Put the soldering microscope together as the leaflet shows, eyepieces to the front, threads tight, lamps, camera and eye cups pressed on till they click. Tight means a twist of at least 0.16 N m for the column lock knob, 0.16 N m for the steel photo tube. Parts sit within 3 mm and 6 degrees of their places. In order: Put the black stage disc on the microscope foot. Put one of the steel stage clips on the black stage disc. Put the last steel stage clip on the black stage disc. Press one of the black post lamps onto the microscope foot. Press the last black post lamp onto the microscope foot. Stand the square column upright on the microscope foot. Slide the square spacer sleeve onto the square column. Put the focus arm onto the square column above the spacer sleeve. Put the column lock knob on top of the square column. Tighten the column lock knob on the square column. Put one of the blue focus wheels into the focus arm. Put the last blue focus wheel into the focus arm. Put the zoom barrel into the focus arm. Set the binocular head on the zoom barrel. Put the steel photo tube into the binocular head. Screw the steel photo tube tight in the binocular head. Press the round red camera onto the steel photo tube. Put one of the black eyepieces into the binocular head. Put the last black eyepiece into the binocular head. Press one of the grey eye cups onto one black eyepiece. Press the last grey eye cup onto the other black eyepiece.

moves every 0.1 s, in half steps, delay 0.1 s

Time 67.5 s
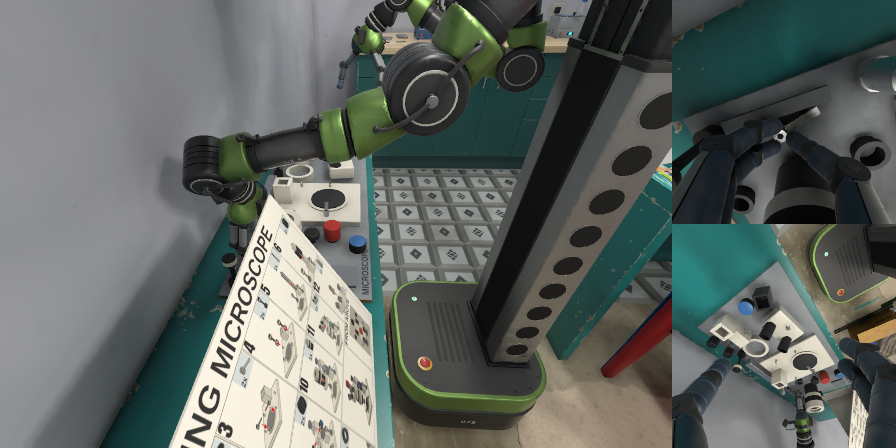C538 R516564489481594471584500445109t500436645i512563647m488563647e613548464 L454617378497600495549506587003t500511645i512489646m488490646e529532364

L517500512
L514500511
L511500508
Lm500502499
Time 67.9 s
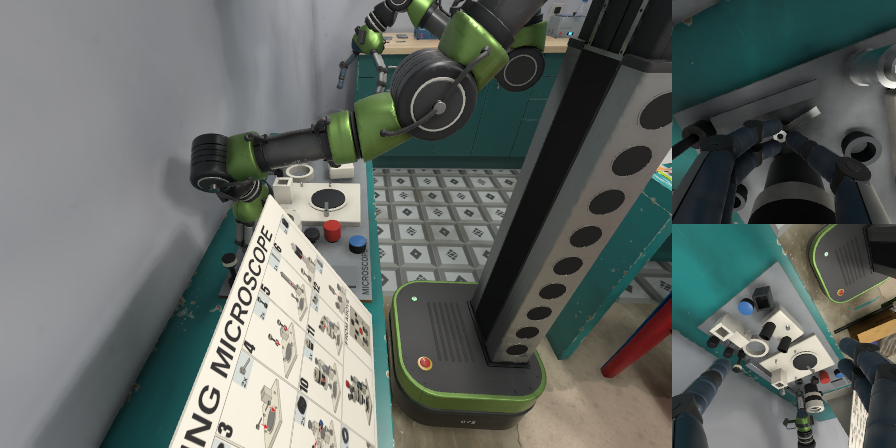C538 R516564489481594471584500445109t500436645i512563647m488563647e613548464 L456617380497600495549506587003t500510645i512489646m488490646e532534365

Lt500497499i500503499
hold
Lm500502499
hold
